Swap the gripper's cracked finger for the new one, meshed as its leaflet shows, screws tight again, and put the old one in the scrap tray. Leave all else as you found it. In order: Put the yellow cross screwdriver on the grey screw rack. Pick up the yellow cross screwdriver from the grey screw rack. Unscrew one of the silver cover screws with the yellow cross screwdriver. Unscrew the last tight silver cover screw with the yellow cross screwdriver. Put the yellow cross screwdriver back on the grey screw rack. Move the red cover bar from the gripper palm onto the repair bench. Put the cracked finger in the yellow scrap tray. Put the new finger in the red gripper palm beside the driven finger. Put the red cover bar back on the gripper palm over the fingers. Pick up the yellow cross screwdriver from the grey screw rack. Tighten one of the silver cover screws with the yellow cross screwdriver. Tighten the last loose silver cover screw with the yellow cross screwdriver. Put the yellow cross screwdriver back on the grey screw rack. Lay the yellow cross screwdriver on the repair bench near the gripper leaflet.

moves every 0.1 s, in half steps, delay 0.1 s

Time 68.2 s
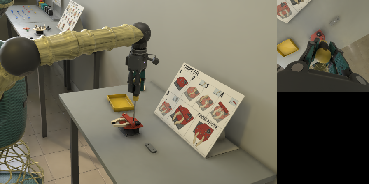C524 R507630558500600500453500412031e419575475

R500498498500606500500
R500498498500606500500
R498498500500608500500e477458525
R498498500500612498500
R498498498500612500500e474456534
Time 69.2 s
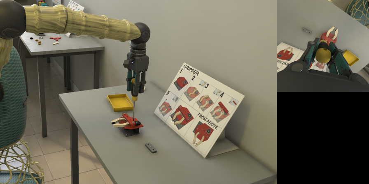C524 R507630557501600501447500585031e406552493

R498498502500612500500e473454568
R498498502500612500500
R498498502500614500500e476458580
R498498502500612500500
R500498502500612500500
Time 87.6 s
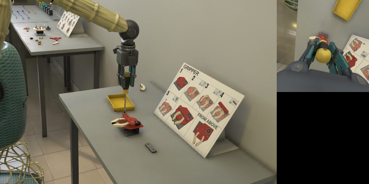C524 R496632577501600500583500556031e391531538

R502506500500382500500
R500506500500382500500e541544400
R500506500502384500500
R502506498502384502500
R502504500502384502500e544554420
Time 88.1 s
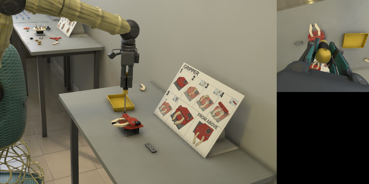C524 R496632577501600499498501600031e401540512

R502504502502384500500
R502504502502384500500e541558432
R500504502502384500500
R500504502502384502500
R500504502502386502500e536556453
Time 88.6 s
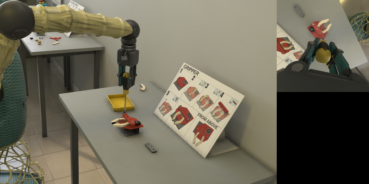C524 R497632577501600500406501534031e411554495

R500504502500388500500
R498504502500390500500e533554463
R498504502500390500500
R500504502502390502500
R498504500502390502500e529548474
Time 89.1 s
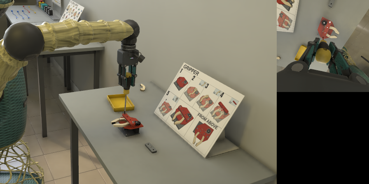C524 R497632577501600499424500435031e420568485

R498504500500402502500
R498504500500418502500
R498504500500448502500
hold
R498504500500496500500
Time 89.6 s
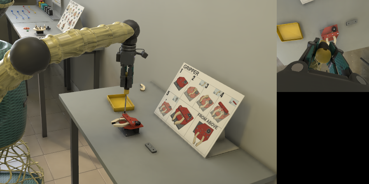C524 R497632577500600500495500400031e425576480

hold
R500504502
R501498504e506506503
R501490504e504502503
R500488502500522502500
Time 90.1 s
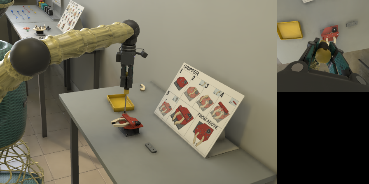C524 R497632577500600500497500400031e425577480

R500490500500550500500
R500496500500576500500
R500498500500594500500e480468515
R500498498500606500500
R500498498500610500500
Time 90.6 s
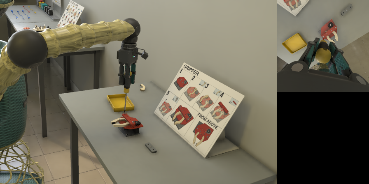C524 R497630577500600500454500411031e422571483

R498498498500612500500e469454526
R498498498500612500500
R500500498500612500500e468454534
R500498500500612500500
R498498500498612500500e466450545
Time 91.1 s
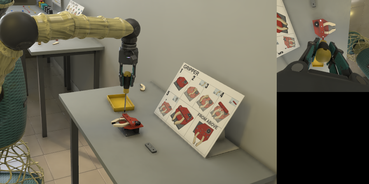C524 R497630577500600501400500506031e413558491

R496496501498612500500
R498498500500612500500e463448555
R498498500500612500500
R498498500500612500500e461452568
R496498503500612500500
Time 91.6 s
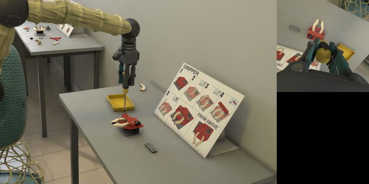C524 R496630577500600501457499590031e403544505

R498498502500612500500e462456582
R499498504498612500500e465460587
R499498504498612500500
R498500502500614500500
R500498502500612500500e469476601
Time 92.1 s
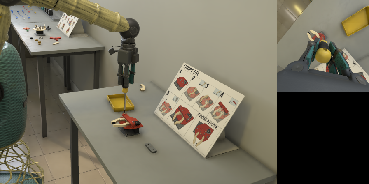C524 R496630577500600500559500581031e393533528

R500498502500612500500
R502498502500600500500e476490596
R500498502498580500500
R500506500498552500500
R500516502
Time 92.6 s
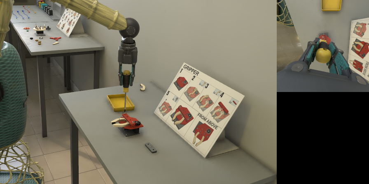C524 R496630578500600500600500504031e386529555

R500514502500486500500e510502483
R500506500500454500500e513500448
R500504498500426500500
R498506498500402500500
R498506498500388500500e529518387
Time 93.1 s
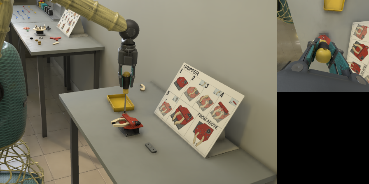C524 R496632578500600499598500519031e388529549

R500506498502384502500
R501506496502386502500
R501504496502386500500e537538396
R500504498500384500500
R502504498502386500500e542548406
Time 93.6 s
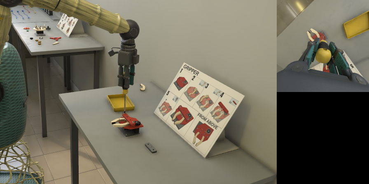C524 R496632577500600499532501595031e396536521

R502504500502386500500
R502504500502384502500e544556418
R502504502502384502500
R502506502502386502500
R500506502502386502500e540560436
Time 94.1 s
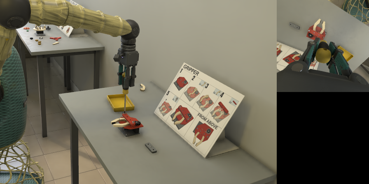C524 R496632577501600499432501573031e407548501

R500506502502384502500
R500504502502384502500
R500506502502384502500e536558455
R498506502502384502500
R500506500502386502500
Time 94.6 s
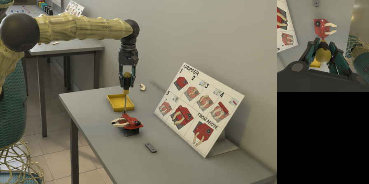C524 R497632577501600499401501486031e417562489

R500506500500388502500e532552468
R498504500500390502500
R500504498502400502500
R498504498502416500500e519540479
R500504500500442500500
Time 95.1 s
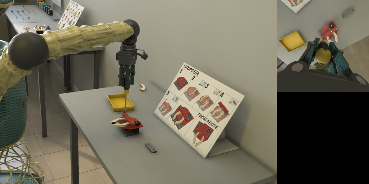C524 R496632577500600500470500405031e424574482

R500504500500472502500
hold
hold
hold
R502496502
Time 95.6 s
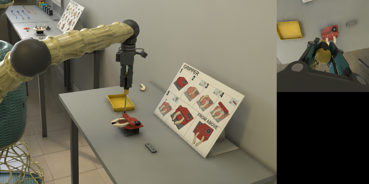C524 R496632577500600500496500400031e425577480

R504488501500504500500
R502488502500528500500
R498492500500556500500
R498496498500582500500e481472509
R500498498500598498500
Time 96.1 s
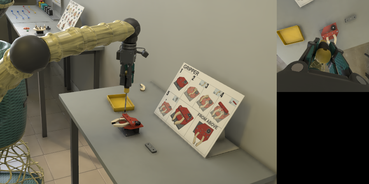C524 R497630577500600500474500403031e424574482

R502498498500608500500
R500498500500612500500e473456524
R500498500500612500500
R500500498500612500500
R500498500500612500500e468454534
